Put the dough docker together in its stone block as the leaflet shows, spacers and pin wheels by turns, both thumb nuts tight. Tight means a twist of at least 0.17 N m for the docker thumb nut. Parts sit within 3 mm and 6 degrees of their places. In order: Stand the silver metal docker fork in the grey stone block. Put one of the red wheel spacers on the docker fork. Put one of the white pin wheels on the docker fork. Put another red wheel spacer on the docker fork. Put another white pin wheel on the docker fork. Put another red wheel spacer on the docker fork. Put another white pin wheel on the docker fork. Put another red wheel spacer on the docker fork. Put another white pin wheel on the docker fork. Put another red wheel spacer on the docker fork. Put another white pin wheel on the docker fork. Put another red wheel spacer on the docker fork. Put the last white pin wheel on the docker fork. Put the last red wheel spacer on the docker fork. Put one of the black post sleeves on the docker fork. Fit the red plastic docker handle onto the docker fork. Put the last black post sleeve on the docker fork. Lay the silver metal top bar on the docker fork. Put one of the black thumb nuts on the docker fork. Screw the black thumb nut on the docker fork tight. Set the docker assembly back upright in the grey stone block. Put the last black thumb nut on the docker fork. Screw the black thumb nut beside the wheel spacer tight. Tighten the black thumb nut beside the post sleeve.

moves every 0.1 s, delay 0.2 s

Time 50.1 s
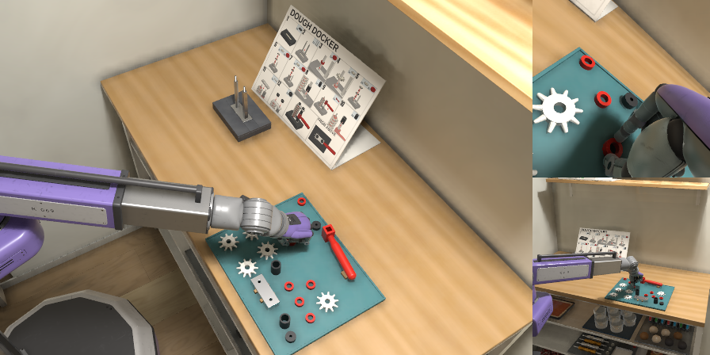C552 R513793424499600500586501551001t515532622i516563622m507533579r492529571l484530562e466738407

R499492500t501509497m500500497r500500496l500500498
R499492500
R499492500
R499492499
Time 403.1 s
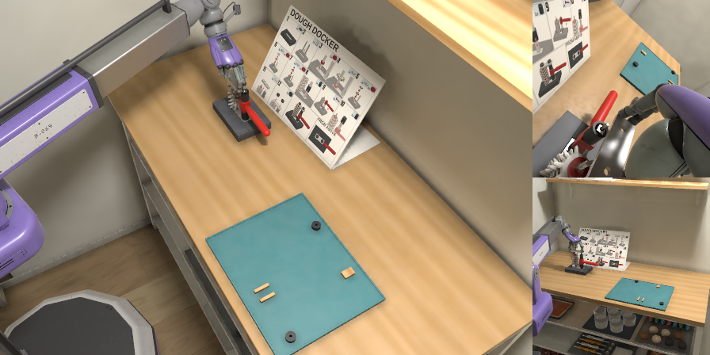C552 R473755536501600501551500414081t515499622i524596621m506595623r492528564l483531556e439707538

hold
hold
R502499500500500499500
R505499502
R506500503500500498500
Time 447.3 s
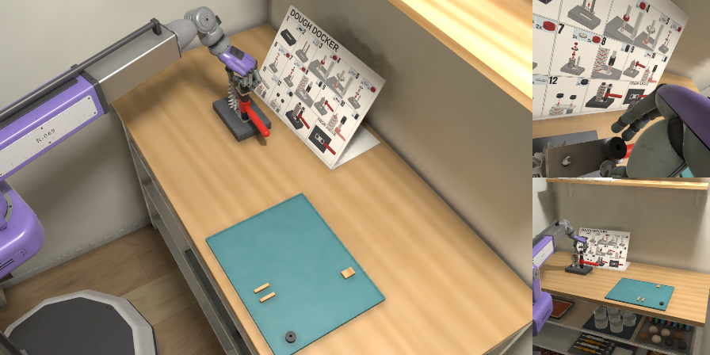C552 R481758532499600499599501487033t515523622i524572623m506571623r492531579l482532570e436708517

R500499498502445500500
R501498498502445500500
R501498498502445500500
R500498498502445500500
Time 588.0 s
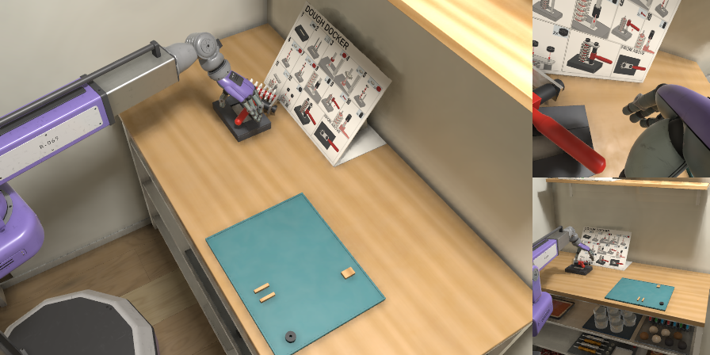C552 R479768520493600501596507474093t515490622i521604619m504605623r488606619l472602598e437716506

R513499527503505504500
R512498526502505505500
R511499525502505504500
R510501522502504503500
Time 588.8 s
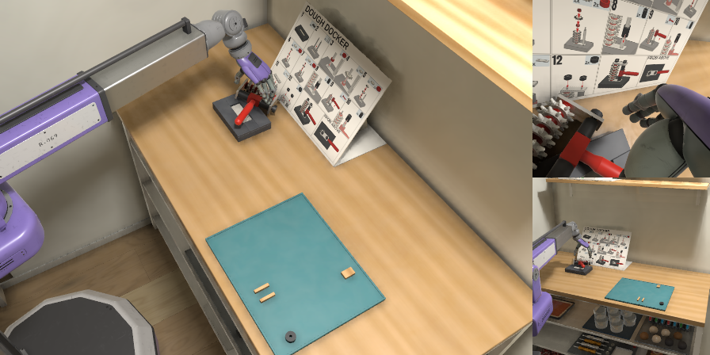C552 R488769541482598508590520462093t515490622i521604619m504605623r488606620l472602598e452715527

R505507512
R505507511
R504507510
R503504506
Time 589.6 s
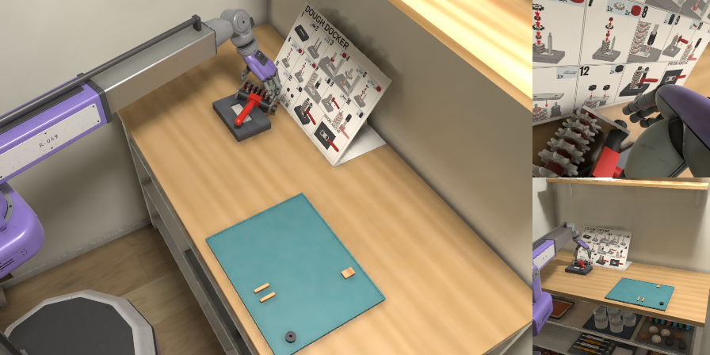C552 R492774550481598509590520461093t515490622i521604619m504605623r488606619l472602598e457719535

Rt500492499i500509496m500506498r500503499
Rt500483493i500518489m500515491r500512494l499505497
Rt500478487i500521485m500522485r500517489l498511492
Rt500481485i500516486m500520484r500520485l497517485
Rt500489490i500510490m500512489r500514487l498516483
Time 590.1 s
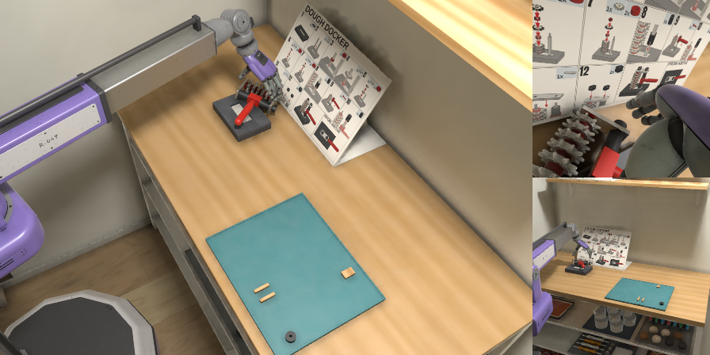C552 R492774550482598509590520461093t515478619i521617612m504615618r488613616l471604597e457719535

Rt500496494m500506494r500506493
Ri500502497r500504494
Rl499503496
Rt493506506r496502499l495500500
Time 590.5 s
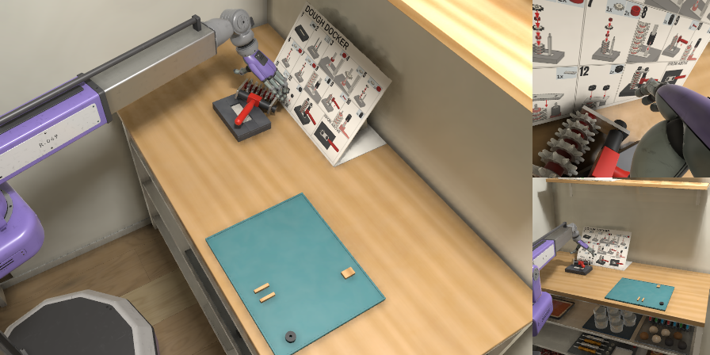C552 R492774550482598509590520461093t515463606i521630600m504631604r488630603l469622579e457719535

Rt494507507r496499502
Rt494507506l495499502
Rt493505503r499501500l496499501
Rt493504502
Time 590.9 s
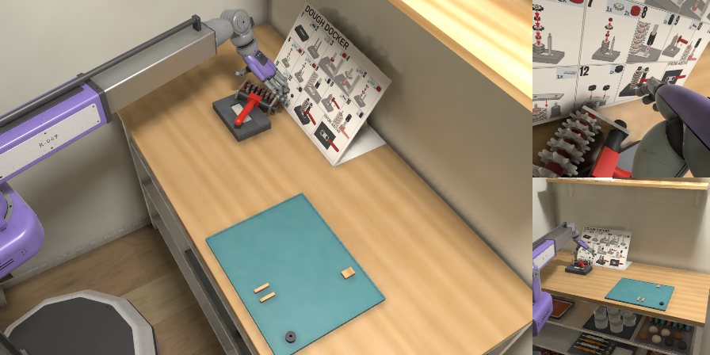C552 R492774550482598509590520461093t510469611i521630599m504632603r484631601l464623579e457719535

Rt494502502r500502498l499500500
Rt496502501r500503498
Rt495503501
Rt496505501
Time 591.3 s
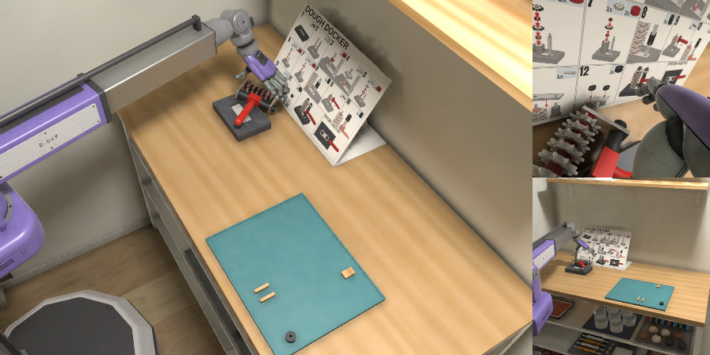C552 R492774550482598509590520461093t502473614i521630599m504632603r484633600l461622579e457719535

Rt497503501r499503498
Rt499501501r499503497
Rr499503496
Rt500500501r500502497
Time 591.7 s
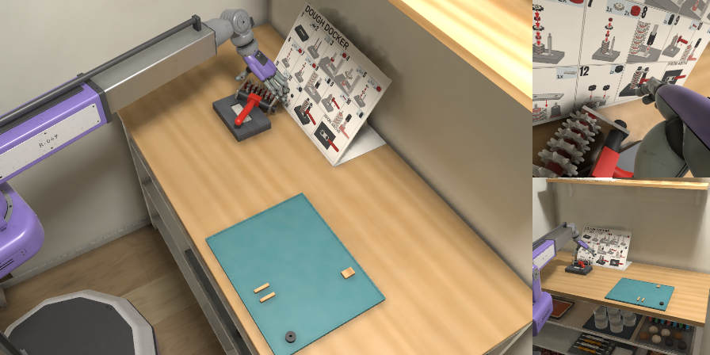C552 R492774550482598509590520461093t497477615i521630599m504632603r483637598l461622579e457719535

R499499499t500501500r500502497
R498503501500497502500r500501499
R497506503499495503500
R497508503499494504500t500499499r500499501
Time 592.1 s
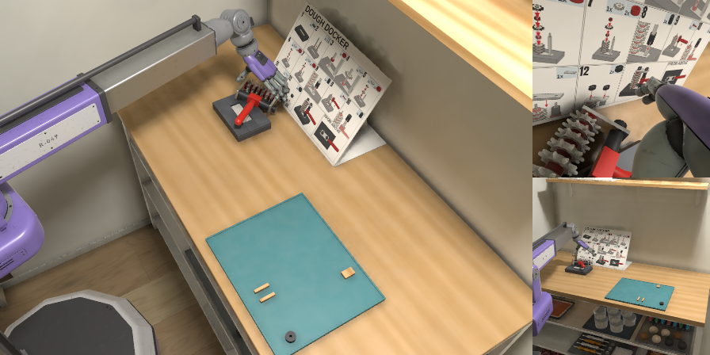C552 R492774550481598509590521462093t498480617i521630599m504632603r483640594l461622579e457719535

R497509503500493505500t500498499r501500500
R497509502500493505500t500498499r500500499
R496509502500493504500t500498499r500499500
R496508501499495503500r500499501
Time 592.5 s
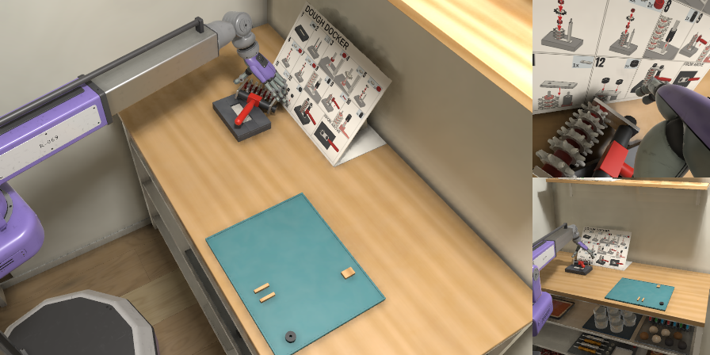C552 R490778552475597506592526470093t497479616i521630599m504632603r483640595l461622579e458721536

R496507501500496503500t500499500
R497506501r500499501
R498506500r500501500
R498506499500500500500t500501500
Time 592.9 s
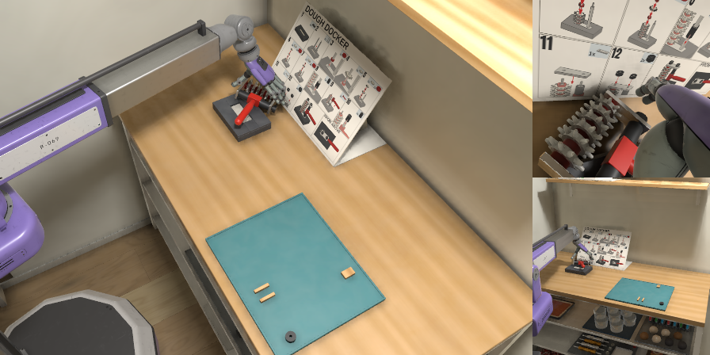C552 R489782553470595503592530476093t497477616i521630599m504632603r483639595l461622579e459724536

R498505499t500502501
R498505499t500501501
R498505499r500501498
R498503499
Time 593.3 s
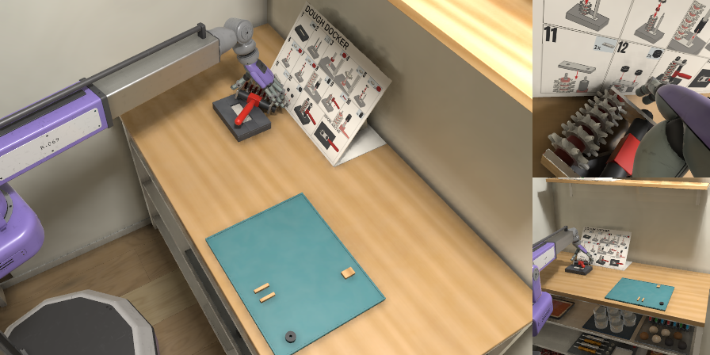C552 R488785553470595503592530476093t497479616i521630599m504632603r483640595l461622579e459726536

Rt500499499
hold
Rt500501500
Rt500499499
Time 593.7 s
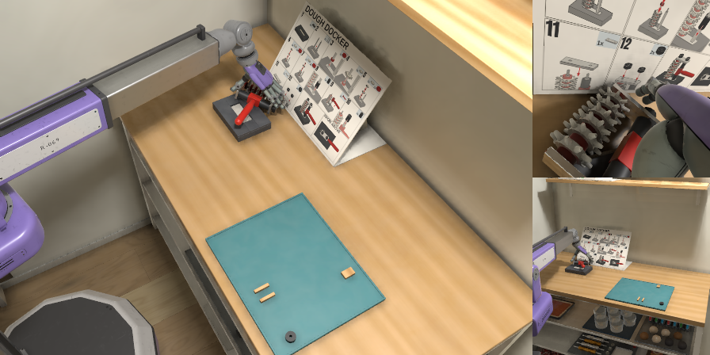C552 R488786553470595503592530476093t498479617i521630599m504632603r483641593l461622579e458728536

Rt500501501i503498503m500498503
Rt500501501
Ri502498503m500498503
Rt500502501i500498503m500498503
Ri500498503m500498503
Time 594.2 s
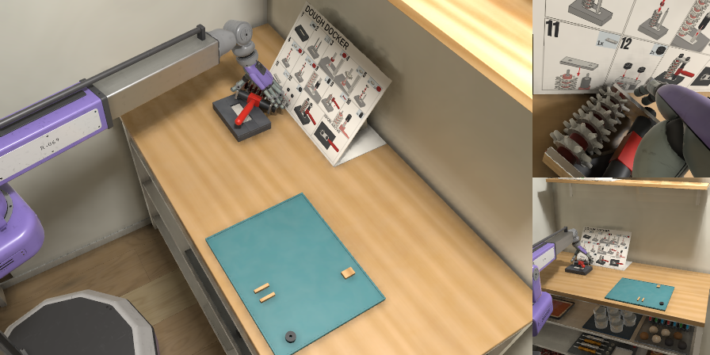C552 R488786553470595503592530476093t498480617i524629601m504631605r483641593l461622579e458728536

Ri500497503m500498503
Ri500497503m500498503
Rt501500500i500497503m500497503
Ri500497503m500497503
Rt500499500m500497503
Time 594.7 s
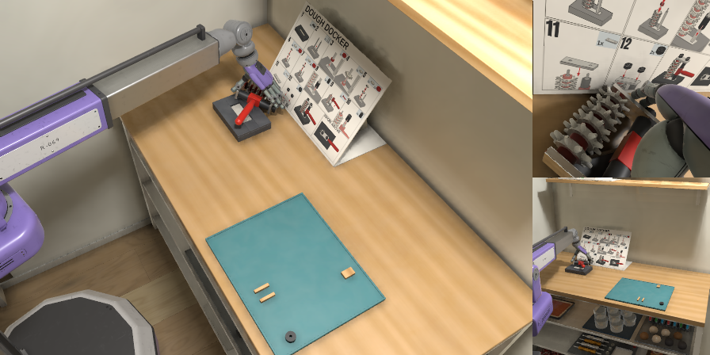C552 R488786553470595503592530476093t498482618i524625605m504628610r483641593l461622579e458728536

Rt498500499i500497502m500497503
Rt496502500i500497503m499497503
Rt498502501m499497503
Ri499497502m500497503
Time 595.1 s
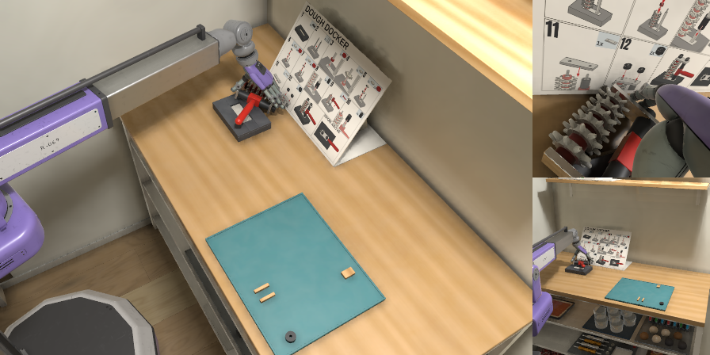C552 R488786553470595503592530476093t497480617i524623608m504625614r483641593l461622579e458728536

Rt499503501i499497502m500497503
Rt498501499i500497502m499497502
Rt496501499i501497502m499497502
Rt496501499i501497502m498497502
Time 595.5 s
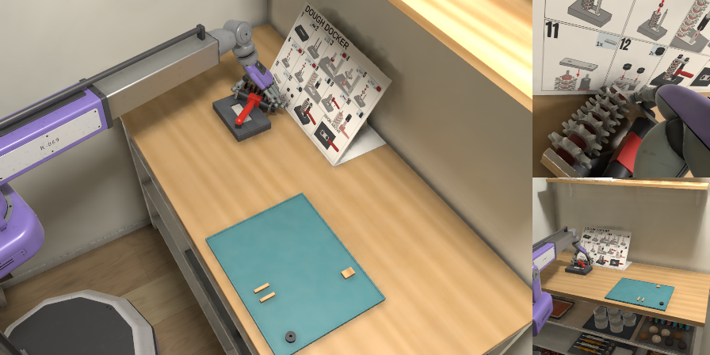C552 R488786553470595503593530476093t496481617i523622609m505623616r483641593l461622579e458728536

Rt498503501m498497503
R499500499m498498502
Rm499502500
Ri500499501m499505498
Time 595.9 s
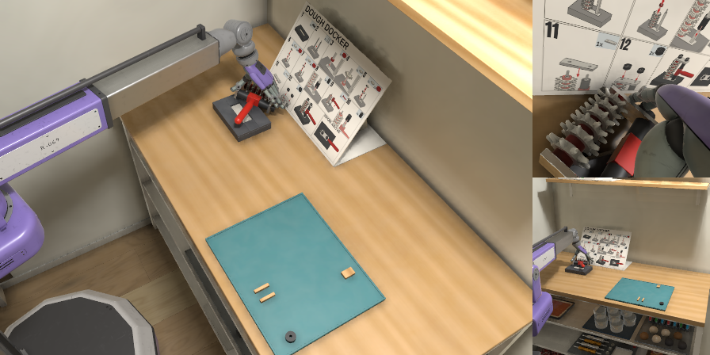C552 R488786553470595503592530476093t495479615i524621610m505620618r483641593l461622579e458728536

Rm498507497
Ri500501500m499504498
hold
Ri500502499m499500500
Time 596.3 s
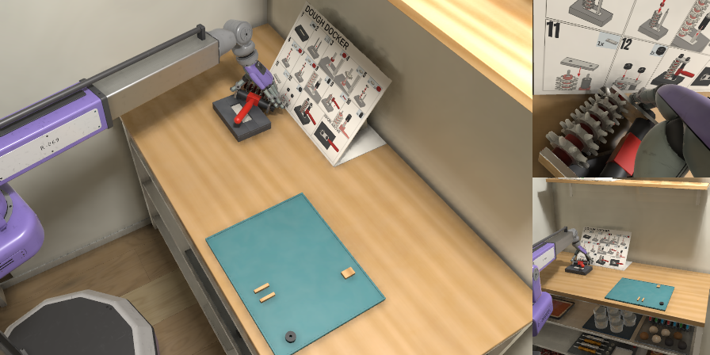C552 R488786553470595503592530476093t494479615i523622609m505625617r483641593l461622579e458728537

Ri500503498m499500499
Rm498500499
Ri500499501m498499500
hold
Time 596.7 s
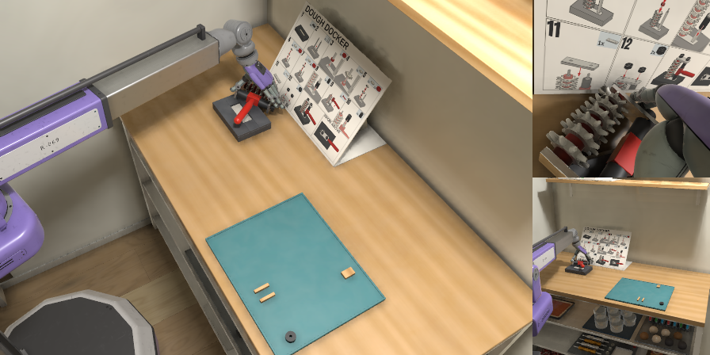C552 R488786553470595503592530476093t494480616i523625608m504626616r483641593l461622579e458728537

Rm500498502
Rm500497502
Rm500498502
Ri501499501m499500500
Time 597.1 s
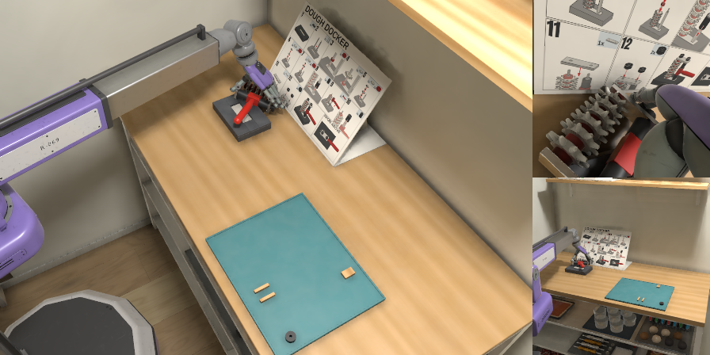C552 R488786553470595503592530476093t494479615i523624608m504625617r483641593l461622579e458728537

Rm499501499
Rm499502498
Ri500501500m498503498
Ri500502499m498504498
Ri501503498m498503498
Ri500501499
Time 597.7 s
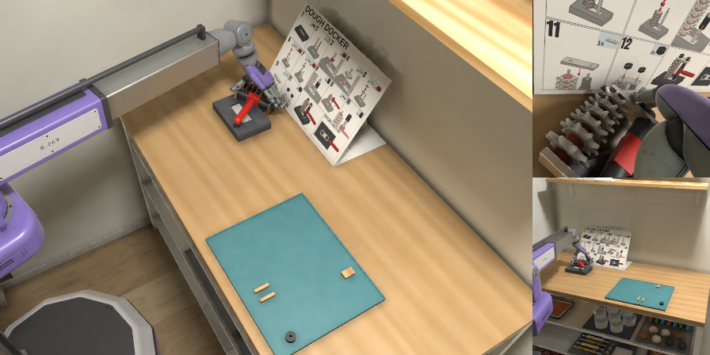C552 R488786553470595503592530476093t494480616i524623609m504625616r483641593l461622579e458728537

Ri500498501m499500500
Rm500497502
Ri500498502m501495503
Ri500498502m501495503
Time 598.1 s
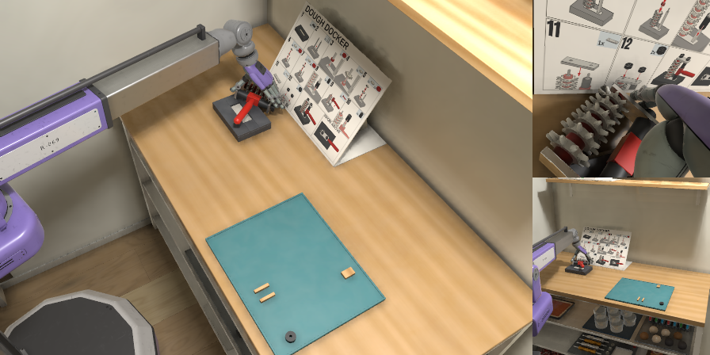C552 R488786553470595503592530476093t494480616i524625608m503627615r483641593l461622579e458728537

Ri500497502m501495503
Ri499498501m500497502
Rm499501500
Ri500501500m498503498
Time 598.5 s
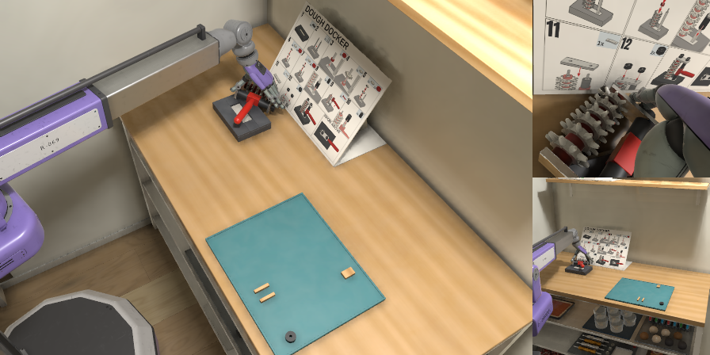C552 R488786553470595503592530476093t494480616i524623609m505622618r483641593l461622579e458728537

Ri500500501m498503498
Ri501500500m497503498
Rm498501499
hold
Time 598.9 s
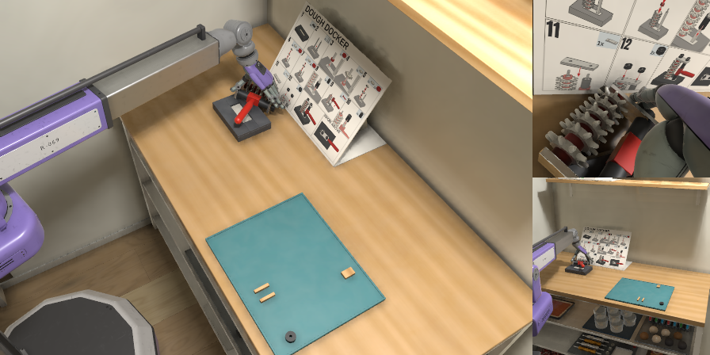C552 R488786553470595503592530476093t494480616i523623609m506624617r483641593l461622579e458728537

hold
Rm499499501
hold
Rm498499501
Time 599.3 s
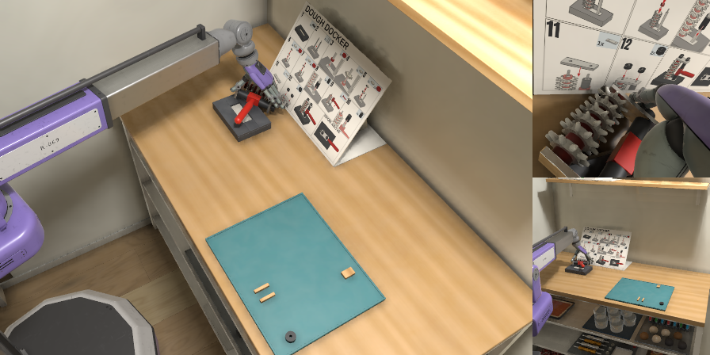C552 R488786553470595503592530476093t494480616i524623609m505625616r483641593l461622579e458728537

hold
Rm499500500
hold
hold
